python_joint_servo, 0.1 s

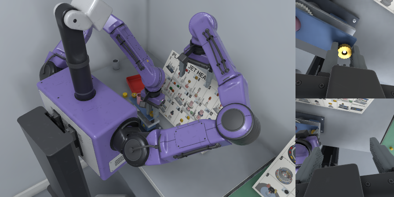R joints 140 49 76 107 -5 -130 95, 400 -180 383, 0 0 -100, 19 -98 0, 94. L joints 136 3 57 116 -34 -60 108, 333 -33 134, 0 0 -100, 13 -99 0, 27. Torso joints 823. Base. Camera -257 -594 1014, 51 51 -70, 71 -71 0
right.servo_j([2.437, 0.847, 1.325, 1.867, -0.091, -2.264, 1.654])
right.gripper.move(0.094)
left.servo_j([2.380, 0.046, 0.994, 2.021, -0.599, -1.043, 1.878])
left.gripper.move(0.027)
torso.move(0.823)
base.move(0.000, 0.000, 0.000)

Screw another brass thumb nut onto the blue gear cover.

right.servo_j([2.435, 0.848, 1.325, 1.867, -0.092, -2.264, 1.653])
left.servo_j([2.236, 0.126, 1.084, 2.018, -0.728, -1.180, 1.383])
left.gripper.move(0.001)
